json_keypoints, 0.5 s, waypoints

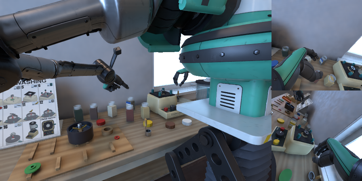R 540 -271 150, 12 24 -96, 42 87 26, 10, tips 15 35 124, 21 59 125, 4 60 125, -12 60 122, -27 62 109. L 424 185 206, 32 -75 -59, -93 -37 -2, 47, tips 15 -16 124, 24 -78 125, 6 -79 126, -10 -40 66, -21 -39 60. Base. Camera -214 372 343, 90 -36 -24, -38 -92 -3
{"right": {"points": [525.7, -298.8, 266.2, 533.5, -283.4, 146.6, 546.0, -257.7, 154.4], "thumb": [15.2, 34.7, 124.4], "index": [20.8, 59.0, 125.3], "middle": [3.8, 59.6, 125.3], "ring": [-12.3, 59.8, 122.0], "little": [-27.2, 61.6, 109.2]}, "left": {"points": [386.2, 274.2, 276.0, 392.9, 172.1, 204.9, 455.4, 197.2, 206.6], "thumb": [15.0, -15.9, 124.0], "index": [23.5, -78.1, 125.3], "middle": [6.4, -78.6, 125.6], "ring": [-9.7, -40.0, 66.3], "little": [-21.3, -39.4, 59.8]}, "base": [0.0, 0.0, 0.000]}

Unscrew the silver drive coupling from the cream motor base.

{"right": {"points": [525.4, -299.3, 265.9, 533.1, -283.8, 146.3, 545.7, -258.0, 154.1], "thumb": [15.1, 34.7, 124.5], "index": [20.8, 59.1, 125.0], "middle": [3.8, 59.4, 125.0], "ring": [-12.4, 59.8, 122.1], "little": [-27.3, 61.5, 109.2]}, "left": {"points": [479.9, 85.5, 323.2, 445.1, 25.0, 219.8, 513.3, 22.4, 220.9], "thumb": [15.1, -15.2, 124.0], "index": [23.3, -78.0, 125.0], "middle": [6.4, -78.8, 125.7], "ring": [-10.5, -40.0, 65.9], "little": [-21.0, -39.7, 59.4]}, "base": [-0.1, 0.0, 0.000]}
